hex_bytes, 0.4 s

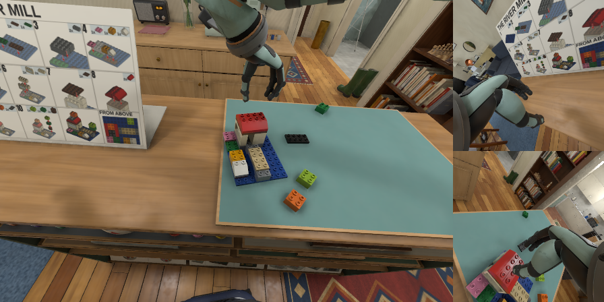R 80 198 329, 0 100 0, 94 0 34, 42, tips 13 11 105, 18 65 105, 3 66 106. L -356 196 138, 0 100 0, 74 0 -67, 44, tips 12 -11 104, 18 -67 105, 3 -67 105. Base. Head -9 32. Camera 347, 4 77 64, 100 -5 0

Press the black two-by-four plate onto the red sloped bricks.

78C98B8278027FE510D0A7FF87480180079780280079A801800800800800800800738800800800800800800800800800800800800800800
